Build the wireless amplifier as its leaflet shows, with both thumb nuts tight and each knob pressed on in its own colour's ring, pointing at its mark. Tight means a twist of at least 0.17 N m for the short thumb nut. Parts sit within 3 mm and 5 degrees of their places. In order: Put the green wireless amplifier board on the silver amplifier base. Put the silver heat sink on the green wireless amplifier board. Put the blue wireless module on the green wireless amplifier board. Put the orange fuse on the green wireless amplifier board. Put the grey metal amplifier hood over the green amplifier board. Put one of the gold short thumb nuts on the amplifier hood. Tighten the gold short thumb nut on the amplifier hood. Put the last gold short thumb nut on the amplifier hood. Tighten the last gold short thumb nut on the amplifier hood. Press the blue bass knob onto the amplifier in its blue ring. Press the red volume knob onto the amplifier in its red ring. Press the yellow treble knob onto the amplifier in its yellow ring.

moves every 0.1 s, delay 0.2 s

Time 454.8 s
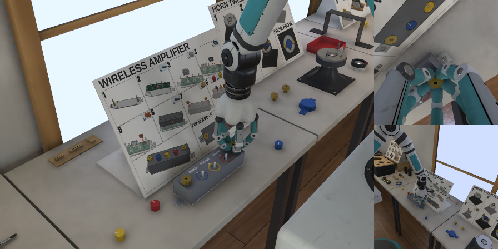C535 R529661454500600500567500426017t500483645i515492645m511513646r492514646l483497646e555510408

Rm500501500l499500500
Rt500500499i500500499r500500499
Rt500500499i501500499m500501499r500500499l500499499
Rt500497499i503500499m501502499r499501499l499498499
Rt500494500i506500500m503506499r495504499l495496499
Rt500494501i506500501r494505500l495495500
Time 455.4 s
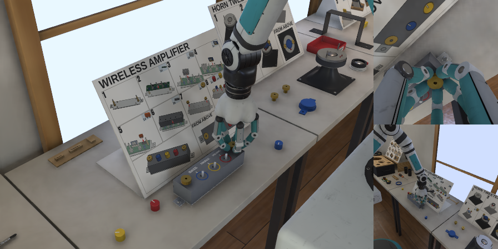C535 R529660454500600500567500425023t500480646i517491646m513514647r491517647l480497647e556510408

Rt500497501m502504500r495503500
Ri502501501m500502501r498501501l498499501
Ri501501501m500501501
hold
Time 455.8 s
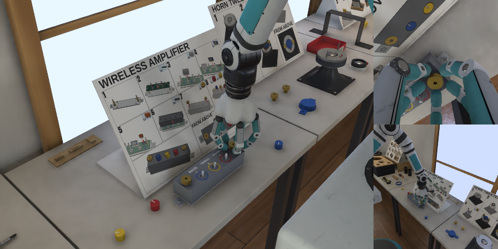C535 R529660454500600500567500425035t500475646i524492647m515520646r485521647l475492647e556510408

Rl501500500
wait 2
R501498499
R501496499500499500500
R501497500500490500500
R501499500500478500500
R501499500500465500500
R501499500500456500500
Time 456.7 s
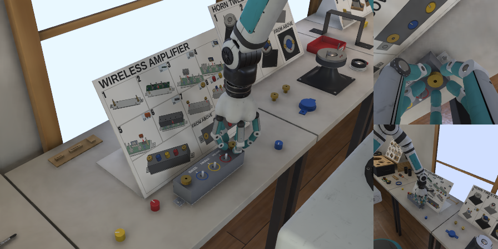C535 R529659454500600500571500430035t500475646i524492647m515520647r485521647l476492647e556510408

R501499499500452500500
R501500499500451500500
R500499500500451500500
R501499500500453500500
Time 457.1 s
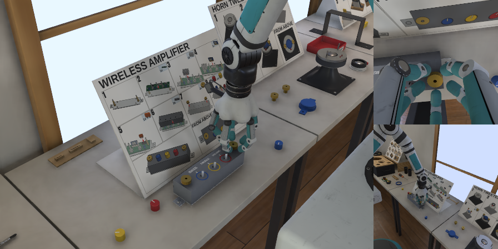C535 R529659454500600500599500485035t500475646i524492647m515520647r485521647l476492647e556510408

R501499500500461500500
R501500500500472500500
R501501499500485500500
R501502499
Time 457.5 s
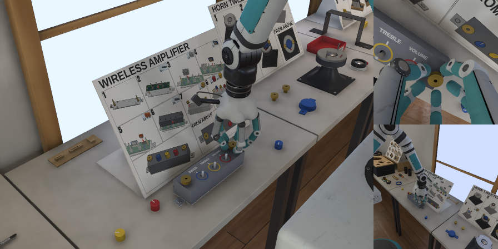C535 R529659454500600500586500552035t500475646i524492647m515520647r485521647l476492647e556510408

R501502500
R501501500
hold
R501500499i498501500m499499500r501498500l502500500
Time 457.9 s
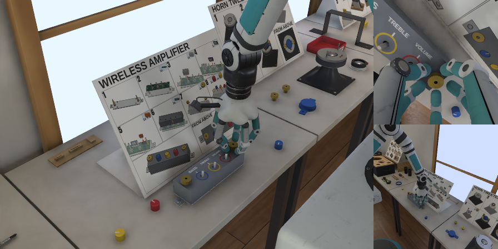C535 R529661454500600500578500563035t500475646i524492647m515520647r485521647l476492647e556510408

Rt500504501i495502500m497496500r503496500l505501500
Ri495502500r503496500
Rt500505500i494502500m497496500r503495500l505502500
Rt500506500i494502500m497496500r503495500l505502500
Rt500506500i499500499m497496500r503495500l505502500
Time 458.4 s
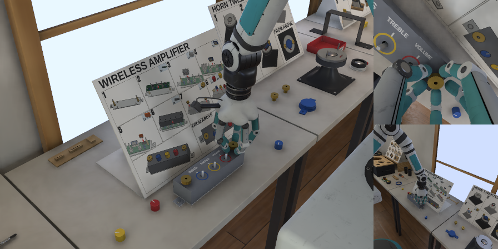C535 R529661454500600500578500562028t500477647i520494647m513518647r487518647l479493647e555510409

Rt500500499m497496500r503495500l501500500
Rt500503499i495501498m498498499r502497499l503501499
Rt500512494i481506491m490487491r509487491l516505491
Rt500522487i469510480m483478480r516477479l528509480
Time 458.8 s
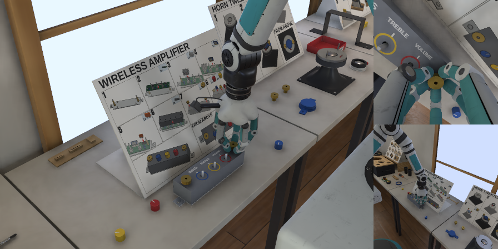C535 R529661454500600500578500562021t500480647i520494647m511515648r490514648l482494648e555510409

Rt500528481i463512471m479472472r521471471l535512471
Rt500527482m480472474r520471472l534512473
Ri464510472r519471473l533512473
Ri464509472
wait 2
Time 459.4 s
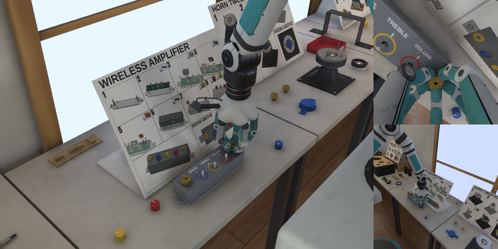C535 R529661454500600500578500562017t500483647i517496647m510513646r491513646l484494646e555510409

R501499500500502500500
R501499500500505500500
R501498500500507500500
R501498500500508500500
R501499500500509500500
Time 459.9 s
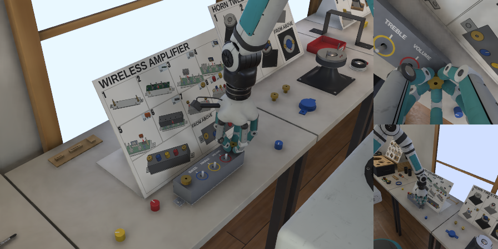C535 R529661454500600500581500559017t500483647i517495647m510513646r492514646l484495646e555511409

R501499500500509500500
R501498500500509500500r516469473l533509474
R501498500500508500500
R501499500500505500500
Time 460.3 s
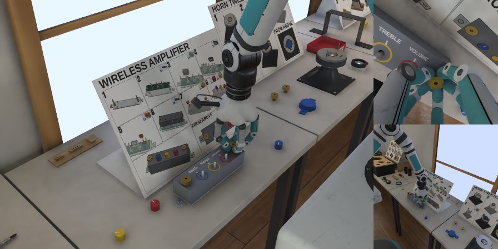C535 R529661454500600500588500547017t500482647i517494647m512512646r494515646l484497646e555511409

Ri465513472m477475474r514468473l534506474
R501498500
Rm476476474r513467473l534505474
hold
hold
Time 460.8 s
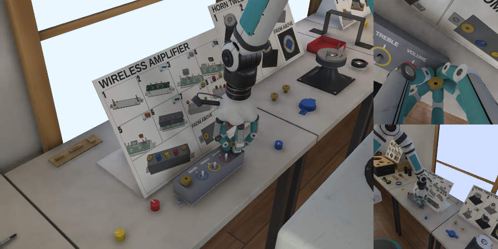C535 R529661454500600500591500542018t500482647i516493647m512511646r494515646l484497646e555511409

R501498500500504500500t501526482i466514472r512467473l534505474
R501498500500508500500
R501498500500510500500t501527482i466515472m475477474r512466473l534504474
R501498500500510500500
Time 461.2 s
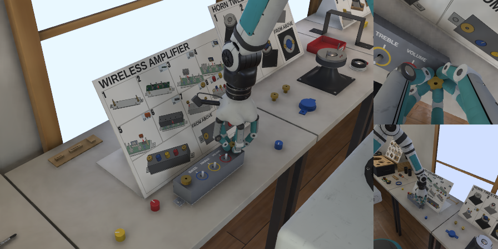C535 R529661454500600500591500541018t500482647i516493647m512511646r494515646l484496646e556511409

Rt501527482i467517473m475478475r511466473l536502474
Rt501526482m474478475l536500474
hold
hold
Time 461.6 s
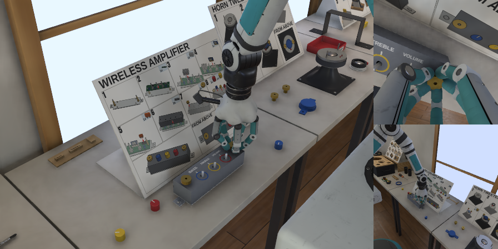C535 R529661454500600500595500530017t500482647i515492647m512511645r492514646l483498646e556511409

Rt501527482i468519473m473479475l536499474
hold
Rt501527482l537498473
R501497500
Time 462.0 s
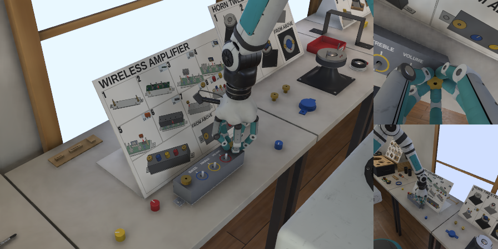C535 R529661454500600500595500530017t500482647i515492647m512511645r491513646l483497646e556511409

hold
hold
R501497499501505500500t501527482i468518473m473479475r516469473
R501497499501509500500
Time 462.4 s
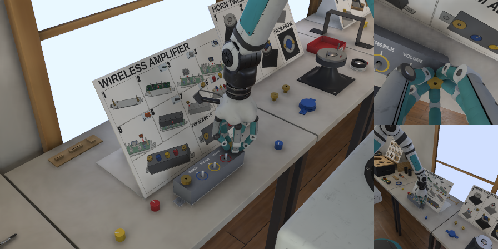C535 R529661454500600500595500530017t500482647i515494647m511512646r489512646l483495646e556511409

R501497499500510500500
R501497499500510500500
R501497499500507500500t501527482m473479475r518470473l537498473
hold
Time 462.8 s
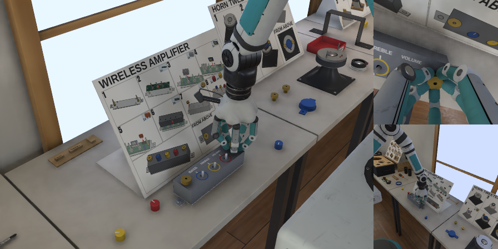C535 R529661454500600500598500521017t500482647i516494647m511512646r489512646l484495646e556510409

hold
Rt500514492i482509489m487487490r510483489l520502489
Rt500501500i499500500m500499500r500499500l500501500
Rt500499500i501500500m500501500r499500500
Rl500499499
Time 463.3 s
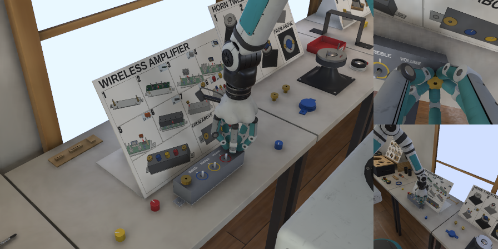C535 R529661454500600500599500516018t500482647i516493647m512512646r489513647l483495647e556510409

Rt500500499i500501499m499501499r499499499l500499499
Rt500500499i500501499r499500499l500499499
Rt500496499i504500499m501504499r497503499l496498500
Rt500494499i507499498m502507499r496507499l494497499
Ri506499499m502507500r498506500l495497500
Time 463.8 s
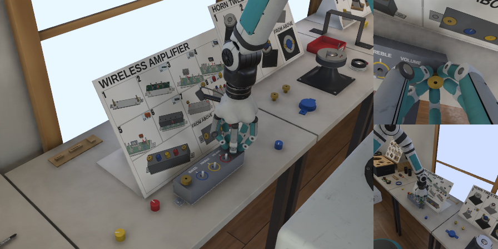C535 R529660454500600500599500515023t500479647i518492647m513514646r487514647l481495647e556510408

Rt500498500i503500500m501504501
Rl499500501
hold
Rt500501500
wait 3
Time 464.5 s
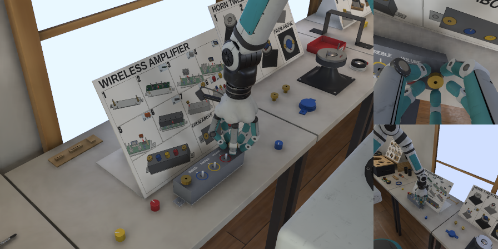C535 R529660454500600500599500515034t500475646i524492646m515521647r485520646l476493647e556510408

hold
R500500500
hold
R501500500
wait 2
R501497499
R501494499
R501491500
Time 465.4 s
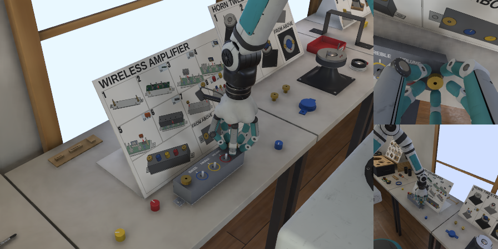C535 R529661454500600500599500515034t500475646i524492646m515521647r485520646l476493647e555510409

R501488500500499500500
R501485500500495500500
R502483500500490500500t500499500i501500500
R504484501500486500500
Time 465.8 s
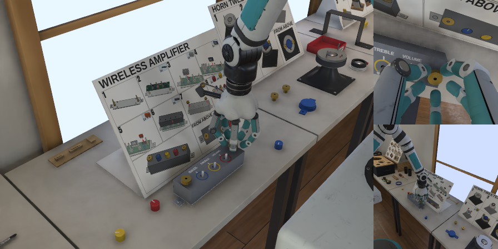C535 R529658454500600500599500515034t500475646i524492646m515521647r485520646l476493647e557508406

R507486502500483500500m501501500r500501500l499499499
R511491504500483500500
R514496506500483500500t500499500i501499500r499502500
R517499507500483500500
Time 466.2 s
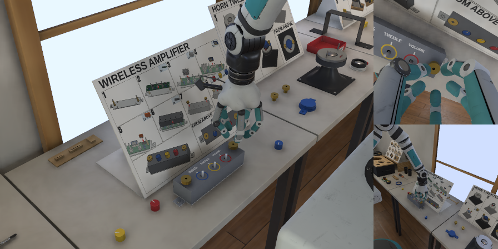C535 R531651454500600500593500536035t500474646i525492646m515521647r485520646l476493647e560505403

R519501508500483500500t500498500i502499500m501501500l499500500
R520501508500483500500i501500500
R520502508500482500500i502500500m501501500r499501500l498499500
R520502508500482500500i501500500
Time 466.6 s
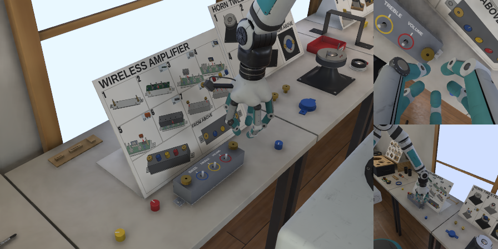C535 R538650457500600500581500559038t500473646i525491646m516522647r484522646l475492646e563504404

R519502509500483499500t500499500i501500500m501501500r499501500
R519501509500483499500
R520501508500483500500t500498500i501499500m501501500r499501500l499500500
R520502507501483500500m501501500r499501500
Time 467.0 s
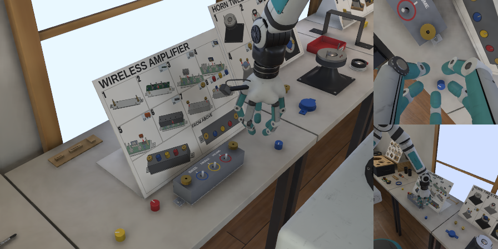C535 R546651461500600500562500578040t500472646i527491646m516523647r483523646l473491646e567505406

R518504507501483500500
R517507506500483500500i501500500
R516509506500483500500
R514511506500483499500
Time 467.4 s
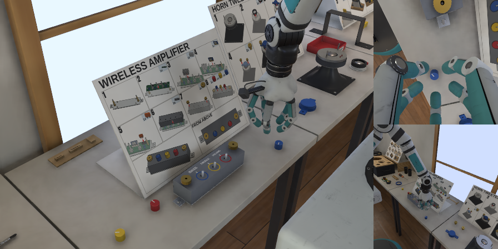C535 R555652465500600500539500592043t500470646i528491646m517524647r483524646l472491646e570506409

R513514505500483499500
R510516504500483500500
R507517502501483500500
R504517501501483500500
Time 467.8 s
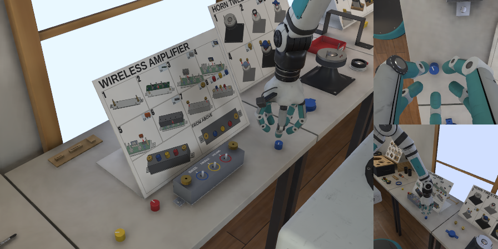C535 R561658468500600500513500599043t500470646i528491646m518524647r482524646l472491646e573510414

R502516500500484500500
R501514499500490500500
R501511499
R501508499
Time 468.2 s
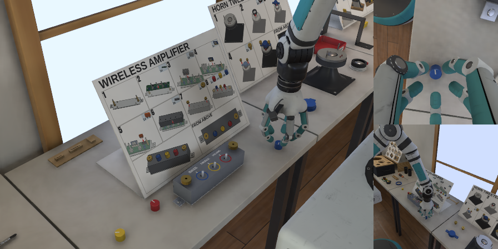C535 R563666469500600500487500599043t500470646i528491646m518524647r482524646l472491646e573515420

R500505499
R500502499
hold
hold
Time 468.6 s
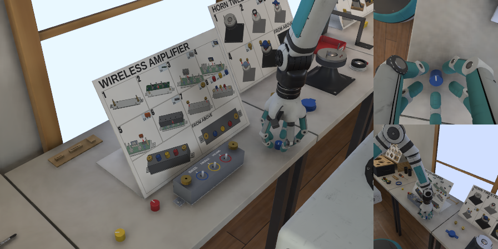C535 R563670469500600500484500599043t500470646i528491646m518524647r482524646l472491646e572517422

R500501500t500503500i497501500m498498500r502498500l502501500
R500502500t500502499i496501498m497496498r503497498l503501499
R500502500t500500501i499500500m499499500r501500500l500500501
R500501499t500502500i498501500m498497500r502498500l502501500
Rt500503501i498501501r501498501l503501501
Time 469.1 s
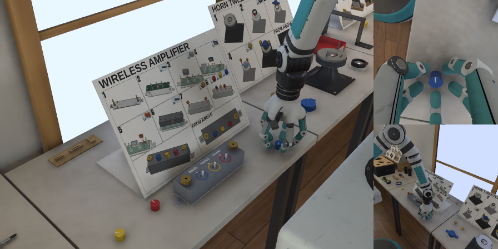C535 R563671469500600500484500599040t500472646i526491646m516522646r484523646l474491646e572518423

R501500499t500505500i497501500l504501500
Rt500503499i496501499m498497499r502497499l504501499
Rt500507497i490503496m494491496r506491496l510503496
Rt500503500i498501500m499498500r501498500l502501500
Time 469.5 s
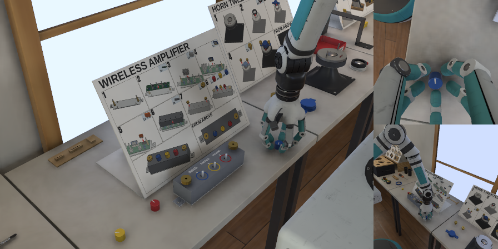C535 R563672469500600500484500599034t500475647i524492646m515520646r485521646l476492647e572518423

Rt500502501i498501501m499498501r501498501l502501501
Rt500501501i500500502m500500502r500500502l501500502
Rt500504501i498501501m498498501r502498501l503501501
Ri496501500m497497500r503497500l504501500
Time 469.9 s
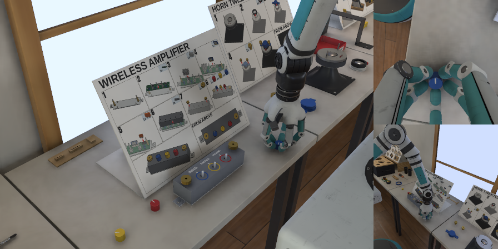C535 R563672469500600500484500599025t500479646i520494646m512516646r488517646l481494646e572518423

Rt500504500i496501500m497496500r503496500l505502500
Rt500502500i496501500m500499500r503496500l505502500
Rt500503498i497501498m498497498r502497498l504501498
Rt500508496i490503495m493491494r506492494l510503494
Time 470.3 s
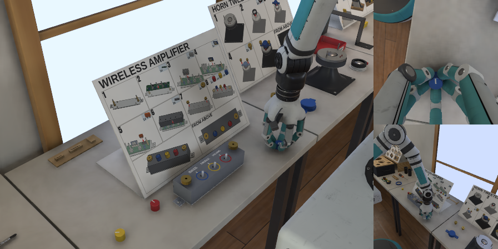C535 R563672469500600500484500599019t500483647i517494647m510514647r490514647l484495647e572518423

Rt500512493i485505490m489486490r509487490l515505489
Rl515505491
hold
hold
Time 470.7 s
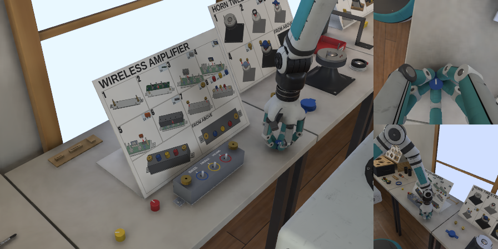C535 R563672469500600500484500599016t500484646i516495646m510513646r490513646l485495646e572518423

R500496499t500516491i479507486m486481485r514482485l522507485
R500493500t500522486i472510479m481475477r519476478l529509477
R501490500t500522485i471510477m481474475r519475476l530509476
R501487499t500522485i470510477m480473475r520475476l530508476
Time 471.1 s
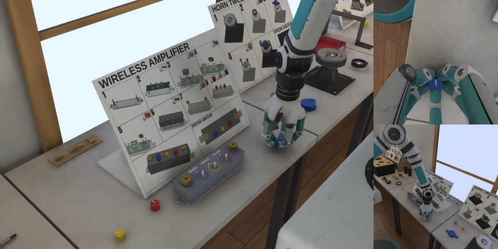C535 R563671469500600500484500599015t500485646i515495645m509513646r490513646l486496646e572518423

R500483498500505500500t500522485m480473475l531508476
R499480497500510500500t500523484i470511476m480473474r520474475l531508475
R496480495500514500500
R493481493500516500500
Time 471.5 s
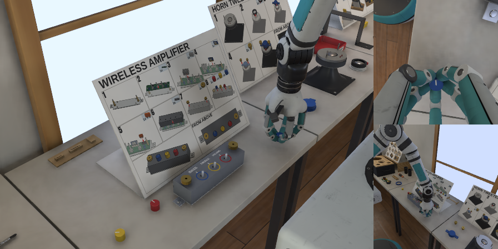C535 R563664469500600500490500599014t500486645i515495645m509512646r491512645l486496645e573514419

R490483490500516500500
R487484488500516500500
R486485487500517500500m479473474r521475475
R486486487500517500500
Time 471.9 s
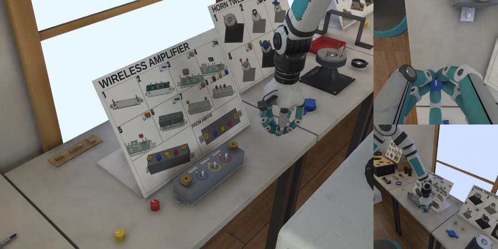C535 R559657466500600500514499599014t500486645i515495645m509512646r490512645l486496645e572509413

R485489487500516501500
R484492485499516501500
R483494485500517500500
R482496485500517500500t500522485i470512476m479473473l532507475
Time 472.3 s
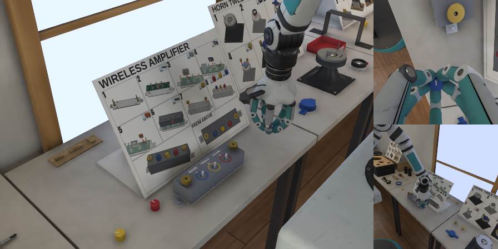C535 R552651460500600500539500592014t500486645i515495645m509513646r491512645l486496645e570504406

R482498485500516501500
R482498486500516501500
R482499485500516500500
R482499485499517500500
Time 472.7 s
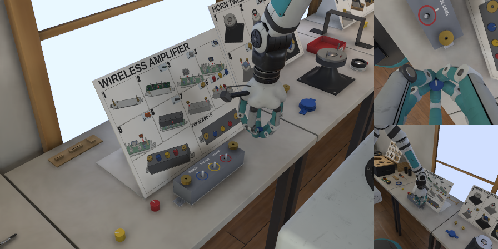C535 R545650454500600500558500581014t500486645i515495645m509513646r491512645l486496645e566503402

R482499485500517501500
R482498485500516501500r522476475
R483498485500516501500
R483499485500517500500
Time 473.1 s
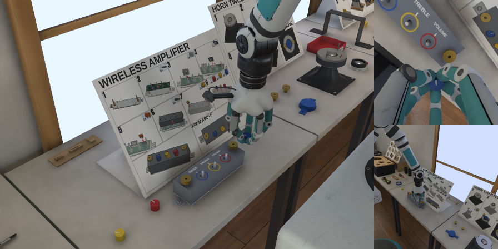C535 R535650447500600500579500561014t500486645i515495645m509513646r491512645l486496645e562502399

R483499485500517500500
R482499485499516501500
R482499485499516501500
R482499485500517500500
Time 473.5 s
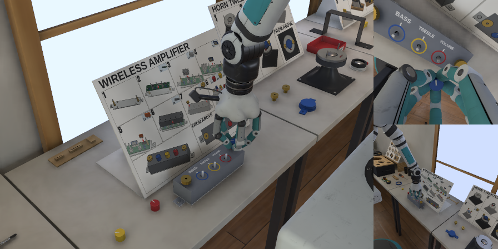C535 R527650440500600500592500539014t500486645i515495645m509513646r491512645l486496645e559501396

R482499485500517500500
R482499485500516501500
R482501486500516501500
R483503487500517501500
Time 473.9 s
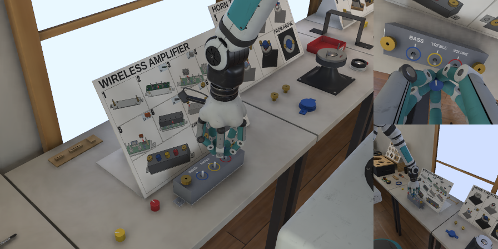C535 R518650434500600500599500514014t500486645i515495645m509513646r491512645l486496645e555501393

R485506489500517500500
R488508492500515500500r523476476l531506476
R493509495500509501500
R497508497500504501500
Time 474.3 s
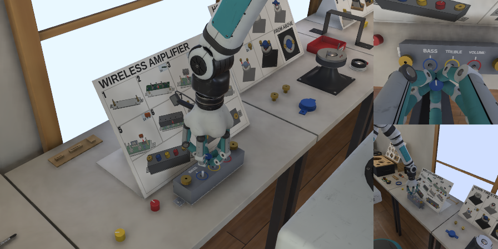C535 R510652428500600501599500488014t500486645i515495645m509513646r491512645l486496645e550502391

R500507499
R501505500
R501502500
R501500500
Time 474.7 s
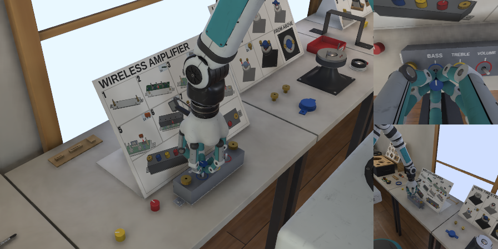C535 R509656427500600500598500482014t500486645i515495645m509513646r491512645l486496645e547505392

Ri470512475m479472472r523477475
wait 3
R501500501
R501501501
R501502500
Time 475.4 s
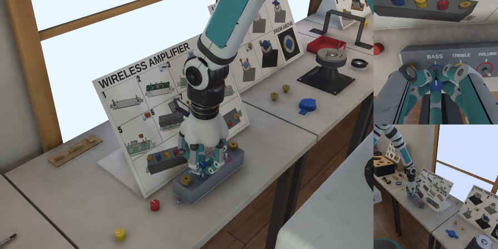C535 R509656427500600501598501482014t500486645i515495645m509513646r491512645l486496645e547505393

hold
R501501500
R502502500
R502502500
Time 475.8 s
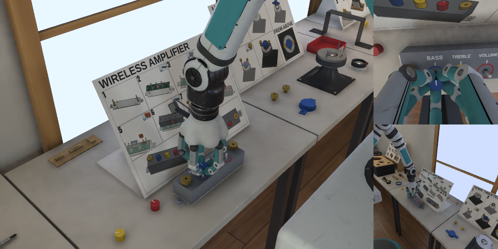C535 R509657427500600501598501482014t500486645i515495645m509513646r491512645l486496645e546506393

hold
hold
R501499500
hold
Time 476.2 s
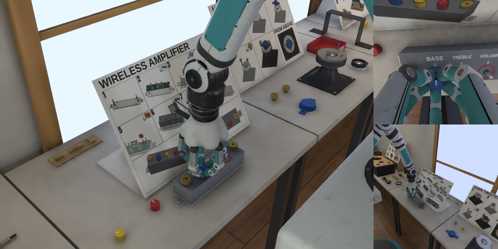C535 R509658427500600500598501482014t500486645i515495645m509513646r491512645l486496645e546506394

hold
R501501500
R502502500
R502502500
R501502500i470513475m478472471r524477475l531505477
R501503501
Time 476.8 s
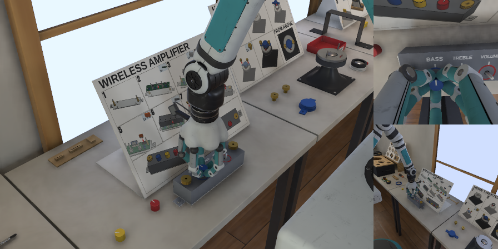C535 R509659427500600501598501482014t500486645i515495645m509513646r491512645l486496645e545507394

R501503501
R501502500
R501502500
hold
